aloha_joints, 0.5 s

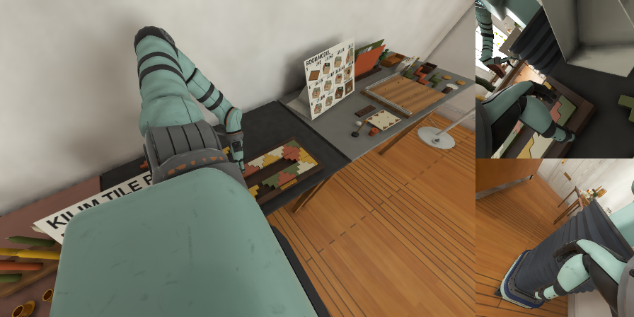R joints 51 64 -78 115 129 -95 -83, 253 -232 65, 0 0 -100, -98 22 0, 65, tips 13 1 105, 18 78 105, 3 78 105. L joints -13 103 -39 113 -53 49 43, 170 412 65, -1 0 -100, 12 99 0, 66, tips 13 0 105, 18 -79 105, 4 -78 105. Torso joints 316. Base. Head 66 54. Camera 50 67 635, 19 54 -82, 91 -41 -5
[-0.226, 1.796, -0.686, 1.976, -0.923, 0.850, 0.749, 0.82, 0.013, 0.000, 0.105, 0.018, -0.079, 0.105, 0.004, -0.078, 0.105, 0.888, 1.114, -1.355, 2.005, 2.244, -1.663, -1.447, 0.80, 0.013, 0.001, 0.105, 0.018, 0.078, 0.105, 0.003, 0.078, 0.105, 0.316, 0.000, 0.000, 0.000, 1.151, 0.944]

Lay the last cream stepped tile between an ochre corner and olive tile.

[-0.409, 1.942, -0.800, 1.956, -0.990, 0.928, 0.111, 0.82, 0.013, 0.000, 0.105, 0.018, -0.079, 0.105, 0.004, -0.078, 0.105, 0.888, 1.113, -1.355, 2.004, 2.244, -1.664, -1.448, 0.80, 0.013, 0.001, 0.105, 0.018, 0.078, 0.105, 0.003, 0.078, 0.105, 0.316, 0.000, 0.000, 0.000, 1.151, 0.944]
